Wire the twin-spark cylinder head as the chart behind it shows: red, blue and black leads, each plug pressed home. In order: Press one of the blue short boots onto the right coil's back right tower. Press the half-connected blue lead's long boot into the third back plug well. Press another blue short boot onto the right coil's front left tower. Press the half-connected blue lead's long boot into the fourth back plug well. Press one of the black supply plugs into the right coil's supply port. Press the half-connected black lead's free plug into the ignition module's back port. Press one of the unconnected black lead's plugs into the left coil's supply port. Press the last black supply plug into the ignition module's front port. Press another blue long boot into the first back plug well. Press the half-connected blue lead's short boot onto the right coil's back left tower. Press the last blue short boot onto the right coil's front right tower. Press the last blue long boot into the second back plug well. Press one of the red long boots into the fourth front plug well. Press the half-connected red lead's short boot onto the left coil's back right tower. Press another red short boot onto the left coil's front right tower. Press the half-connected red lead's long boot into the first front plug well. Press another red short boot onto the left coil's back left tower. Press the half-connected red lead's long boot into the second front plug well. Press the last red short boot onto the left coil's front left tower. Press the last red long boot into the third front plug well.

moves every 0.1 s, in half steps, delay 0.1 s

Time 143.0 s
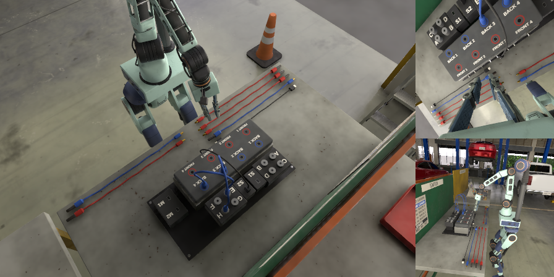C560 R502729408522597491409517462023e441611468

R449538487496470490500
R451542481494470487500
R454544475494470487500
R454548472493470488500
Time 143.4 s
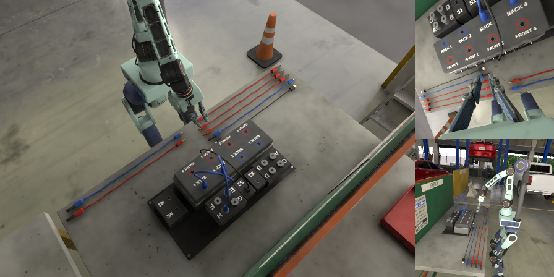C560 R492736406530595495420522444023e441611465

R459554469492472486500
R464560468492472484500
R470568467491474482500
R480572468488476481500e471538386
